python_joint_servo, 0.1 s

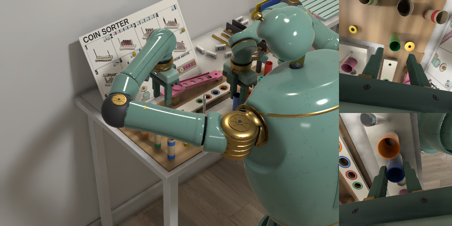R joints 111 19 -86 126 -121 113 159, 371 -34 79, 0 0 -100, -100 0 0, 29. L joints 116 45 -86 113 141 -120 19, 490 189 124, 0 0 -100, 100 0 0, 44. Torso joints 178. Base. Camera -605 1068 1241, 59 -49 -64, -64 -77 0
right.servo_j([1.931, 0.337, -1.497, 2.192, -2.106, 1.972, 2.780])
right.gripper.move(0.029)
left.servo_j([2.032, 0.794, -1.508, 1.968, 2.469, -2.090, 0.331])
left.gripper.move(0.044)
torso.move(0.178)
base.move(0.000, 0.000, 0.000)

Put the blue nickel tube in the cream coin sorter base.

right.servo_j([1.922, 0.337, -1.504, 2.197, -2.116, 1.966, 2.789])
right.gripper.move(0.027)
